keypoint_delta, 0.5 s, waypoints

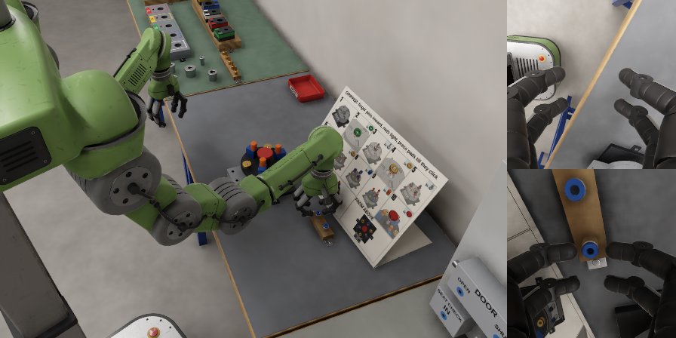R 171 986 843, 0 100 0, -99 0 -15, 24, tips 19 -20 131, 18 20 131, -18 20 130, -18 -20 131. L -275 888 1150, 0 100 0, 71 0 70, 52, tips 19 34 146, 18 -34 147, -18 -33 146, -18 34 147. Base. Camera 1012, 0 70 72, 100 1 0

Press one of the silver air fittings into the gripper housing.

R500505499506501502497501500t500500500i500501500m500500500r500500500 L500500500503500503497500497i500500500m500500500r500500500 B500500500
